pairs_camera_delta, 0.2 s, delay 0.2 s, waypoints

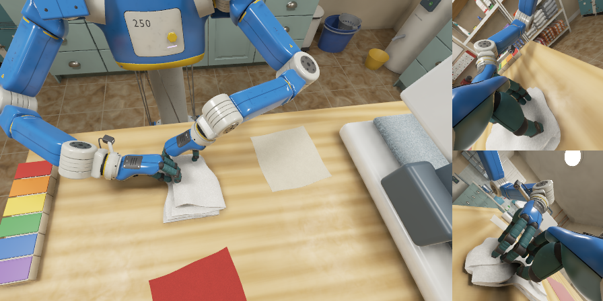R -143 70 632, 51 45 73, 86 -25 -45, 17, tips 13 27 125, 21 61 125, 4 57 126. L -125 28 674, -6 52 85, 97 -17 18, 52, tips 15 -13 125, 22 -80 125, 4 -80 125. Base. Camera 1532, 7 -52 -85

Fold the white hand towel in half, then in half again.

R: position x=+2 y=+0 z=+1 rotation rx=+0.1 ry=+0.1 rz=-0.1 grip=-17 thumb thumb_x=+2 thumb_y=+4 thumb_z=-1 index index_x=+0 index_y=-8 index_z=+0 middle middle_x=+0 middle_y=-9 middle_z=-1 | L: position x=+0 y=+1 z=+1 rotation rx=+0.2 ry=+0.1 rz=+0.1 grip=+3 thumb thumb_x=-1 thumb_y=-1 thumb_z=-1 index index_x=+0 index_y=+1 index_z=+0 middle middle_x=+1 middle_y=-6 middle_z=+1 | base forward=+0 left=+0 turn_left=+0.0
